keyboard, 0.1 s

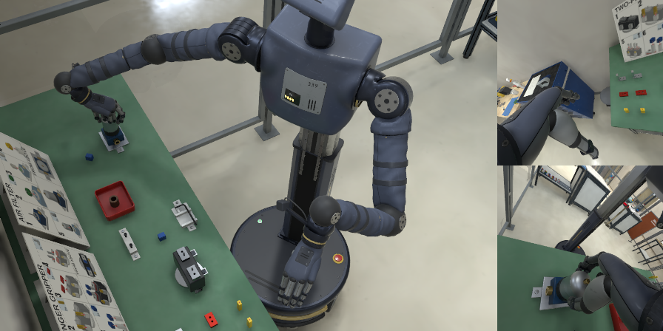R -451 1550 1351, 0 100 0, 100 0 4, 48, tips 15 14 125, 24 77 125, 6 77 125, -10 40 66, -22 40 59. L 141 1354 652, 0 100 0, 48 0 88, 96, tips 15 12 123, 21 -106 124, 4 -106 125, -13 -107 122, -28 -104 102. Base. Camera 1658, 2 80 60, 100 -2 0

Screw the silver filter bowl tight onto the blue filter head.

R> r1 x17 thumb 0 4 -1
